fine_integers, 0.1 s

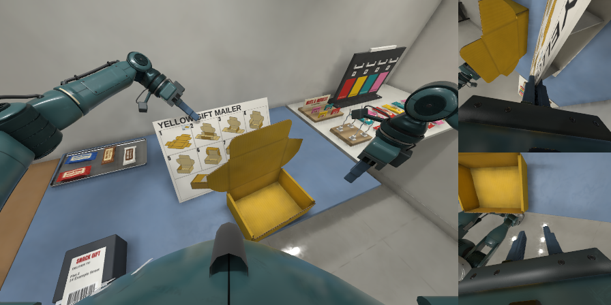R 380 -332 213, 0 14 -99, 64 -76 -11, 36. L 588 115 255, -13 -70 -70, 80 35 -49, 3. Base. Head 0 45. Camera 111 0 560, 71 0 -71, 0 -100 0
37971,-33167,21314,-28275,-10314,-679,3572,58848,11466,25546,12860,23734,-10695,282,0,0,0,-10,7837

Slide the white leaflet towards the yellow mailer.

37957,-33174,21308,-28276,-10311,-679,3572,58848,11466,25645,12860,23734,-10695,2582,3,-10,1,-31,7842
